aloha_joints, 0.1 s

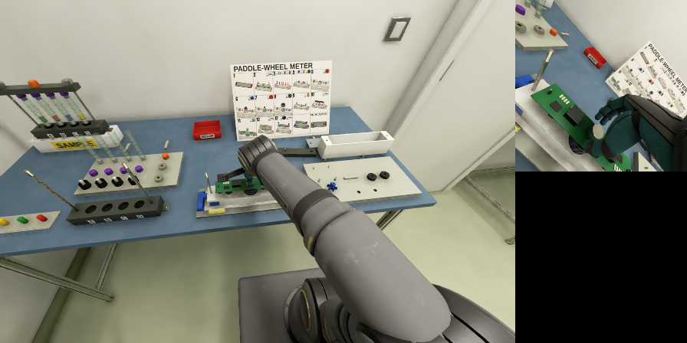R joints 4 -22 25 126 -6 40 26, 392 129 95, 0 0 -100, 100 0 0, 36, tips 13 15 104, 20 63 106, 6 64 105. Torso joints 408. Base. Head -7 47. Camera 18 150 530, 68 -8 -73, -12 -99 0
[0.071, -0.380, 0.440, 2.192, -0.109, 0.692, 0.448, 0.44, 0.013, 0.015, 0.104, 0.020, 0.063, 0.106, 0.006, 0.064, 0.105, 0.408, 0.000, 0.000, 0.000, -0.119, 0.822]

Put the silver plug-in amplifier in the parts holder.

[0.071, -0.381, 0.439, 2.192, -0.108, 0.692, 0.447, 0.40, 0.013, 0.018, 0.104, 0.020, 0.059, 0.106, 0.006, 0.061, 0.105, 0.408, 0.000, 0.000, 0.000, -0.118, 0.822]
